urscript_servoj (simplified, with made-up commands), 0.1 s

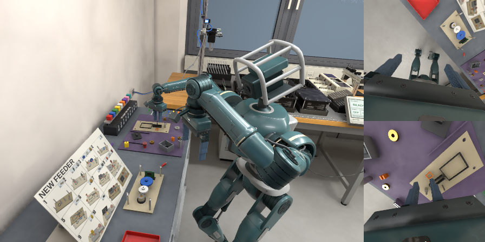R joints 66 105 -75 97 -85 82 -39, 285 -591 102, 0 0 -100, 52 -85 0, 28. L joints 117 27 -76 90 -64 115 -108, 403 105 381, 0 0 -100, 0 -100 0, 110. Torso joints 366. Base. Camera 721 656 824, -39 -79 -48, -91 41 5
right: servoj([1.1566, 1.8386, -1.3023, 1.6994, -1.4784, 1.4311, -0.6775])
right: rq_move(190)
left: servoj([2.0427, 0.4755, -1.3241, 1.5670, -1.1113, 2.0047, -1.8921])
left: rq_move(0)
set_torso([0.366])
set_base([0.000, 0.000, 0.0000])

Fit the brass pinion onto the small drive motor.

right: servoj([1.1401, 1.8952, -1.3352, 1.6085, -1.4397, 1.3971, -0.7675])
set_base([0.000, 0.000, -0.0005])
